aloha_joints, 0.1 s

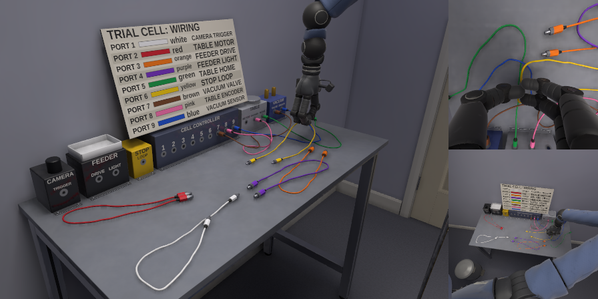R joints -31 108 -8 113 -47 -1 48, 487 -668 70, 0 0 -100, 36 93 0, 0, tips 0 -9 159, 15 6 160, -15 5 160. Torso joints 791. Camera 329 552 505, 33 -85 -41, -93 -36 0
[-0.543, 1.888, -0.141, 1.977, -0.823, -0.013, 0.845, 0.00, 0.000, -0.009, 0.159, 0.015, 0.006, 0.160, -0.015, 0.005, 0.160, 0.791]

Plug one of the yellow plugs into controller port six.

[-0.578, 1.848, -0.155, 1.912, -0.789, -0.026, 0.774, 0.00, 0.000, -0.003, 0.155, 0.015, 0.001, 0.158, -0.015, 0.000, 0.157, 0.790]
